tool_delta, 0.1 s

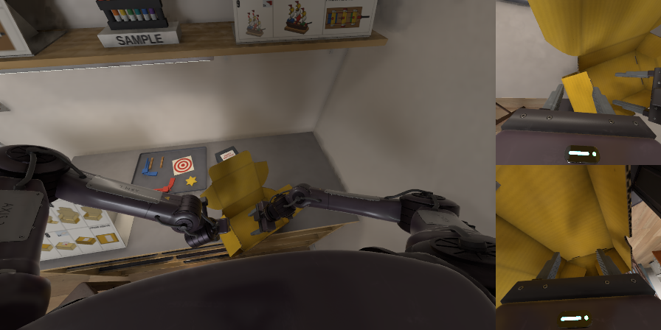R 19 734 208, -52 85 -6, 13 1 -99, 70. L -111 669 187, 9 93 36, 98 -14 11, 55. Base. Head -9 54. Camera 1590, 0 82 58, 100 0 0

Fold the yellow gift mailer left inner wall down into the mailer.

R510493503497513491500 L510474505489506495500 B500500500
